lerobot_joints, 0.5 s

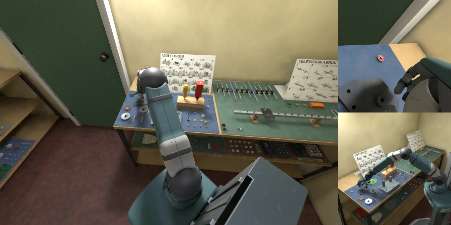R joints 22 51 82 10 0, 702 -246 29, 1 0 -100, 92 -38 1, 13, tips 17 26 105, 18 64 106, 6 44 73. Torso joints 571. Base. Head -43 49. Camera -2 120 735, 49 -45 -75, -68 -73 0
{"j1.pos": 22.2, "j2.pos": 51.4, "j3.pos": 81.7, "j4.pos": 9.6, "j5.pos": 0.2, "grip.pos": 13, "thumb_x.pos": 16.9, "thumb_y.pos": 26.5, "thumb_z.pos": 105.3, "index_x.pos": 18.0, "index_y.pos": 64.5, "index_z.pos": 105.9, "middle_x.pos": 6.2, "middle_y.pos": 43.8, "middle_z.pos": 72.7, "t1.pos": 571.4, "forward.pos": 0.0, "left.pos": 0.0, "turn_left.pos": 0.0, "pan.pos": -42.9, "tilt.pos": 48.5}

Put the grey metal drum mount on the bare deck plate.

{"j1.pos": 21.6, "j2.pos": 53.1, "j3.pos": 81.1, "j4.pos": 8.5, "j5.pos": 0.2, "grip.pos": 19, "thumb_x.pos": 17.2, "thumb_y.pos": 23.6, "thumb_z.pos": 106.4, "index_x.pos": 16.9, "index_y.pos": 70.6, "index_z.pos": 107.4, "middle_x.pos": 6.2, "middle_y.pos": 43.1, "middle_z.pos": 74.4, "t1.pos": 571.4, "forward.pos": 0.2, "left.pos": 0.0, "turn_left.pos": 0.0, "pan.pos": -42.8, "tilt.pos": 48.5}
